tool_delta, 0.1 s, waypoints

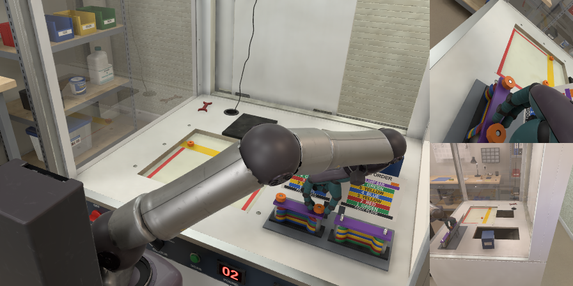R 272 604 753, 0 100 0, -83 0 55, 26, tips 15 26 124, 24 67 125, 7 68 125, -10 41 65, -22 39 59. Base. Camera 693, 0 49 87, 100 -1 0

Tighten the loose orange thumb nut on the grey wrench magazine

R500501500500500504495t500501500i500496500m500496500r500500500l500500499 B500500500
